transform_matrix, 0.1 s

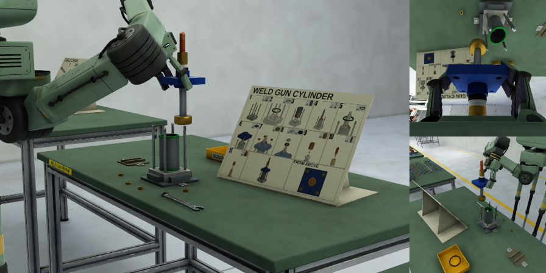R 653 3 285, 49 0 -87, 0 100 0, 89. Base. Camera -193 -1353 408, 56 81 -17, 82 -57 0
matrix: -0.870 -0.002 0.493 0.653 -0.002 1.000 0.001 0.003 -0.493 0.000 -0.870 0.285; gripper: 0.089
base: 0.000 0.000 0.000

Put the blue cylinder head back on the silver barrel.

matrix: -0.864 0.006 0.504 0.647 0.005 1.000 -0.004 0.046 -0.504 -0.001 -0.864 0.299; gripper: 0.072
